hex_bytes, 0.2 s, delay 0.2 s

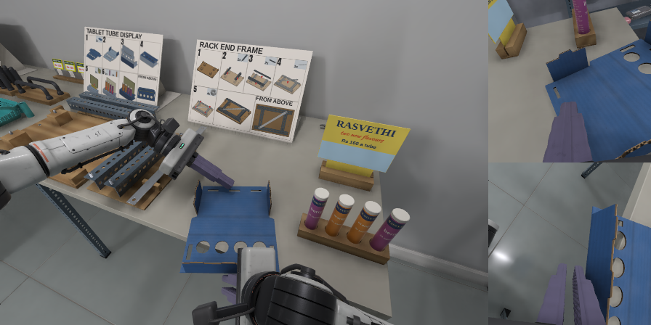R -31 481 168, -34 85 40, 2 -42 91, 10. L -43 436 404, 80 57 -20, -31 10 -95, 0. Base. Camera 473, 0 67 75, 100 0 0

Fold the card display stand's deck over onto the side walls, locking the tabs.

800800800800800800EB078F824842800800800FFF800800800
